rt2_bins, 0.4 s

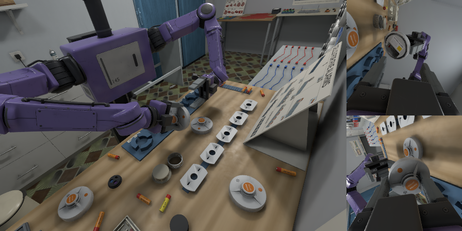R 442 -22 133, -5 84 -55, 4 -55 -84, 72. L 428 101 140, 4 -100 0, 0 0 100, 79. Base. Camera 770 -317 485, -59 51 -62, 72 68 -13

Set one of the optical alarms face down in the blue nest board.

0 126 130 134 165 130 128 92 131 116 126 128 128 130 25 128 128 128
